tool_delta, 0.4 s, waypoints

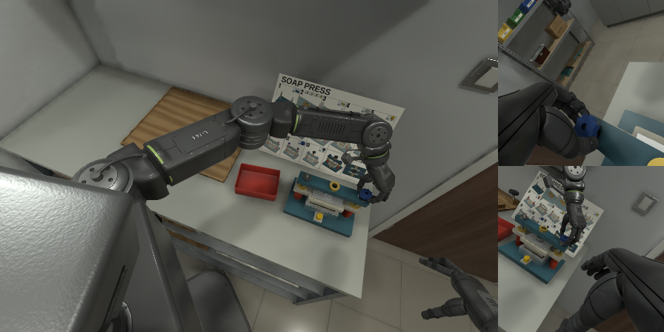R 376 503 50, -21 96 19, 31 -12 94, 81, tips 13 -10 103, 18 89 104, 3 90 105, -11 90 102, -24 88 86. L 360 580 297, -1 100 3, -64 -3 77, 26, tips 14 -20 105, 21 -59 105, 5 -57 106, -8 -34 50, -18 -33 45. Base. Camera 753, 3 83 55, 100 -4 0

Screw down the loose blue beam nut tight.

R500501500500500500500t500500500 L502499500503500514506t498503500i500497500m500496500r500500502l500500501 B500500500
